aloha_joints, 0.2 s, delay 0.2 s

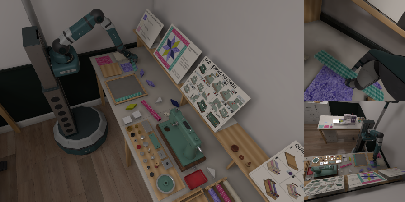R joints -4 53 105 -17 18, 641 67 66, 3 19 -98, 99 -17 0, 16, tips 16 24 125, 15 66 126, 7 43 69. Torso joints 687. Base. Camera 97 -1354 1247, 32 58 -75, 91 -42 7
[-0.073, 0.931, 1.830, -0.289, 0.308, 0.17, 0.016, 0.024, 0.125, 0.015, 0.066, 0.126, 0.007, 0.043, 0.069, 0.687, 0.000, 0.000, 0.000]

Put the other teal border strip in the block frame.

[0.047, 0.882, 1.972, -0.381, 0.304, 0.01, 0.016, 0.029, 0.124, 0.016, 0.062, 0.124, 0.007, 0.043, 0.069, 0.687, 0.000, 0.000, 0.000]
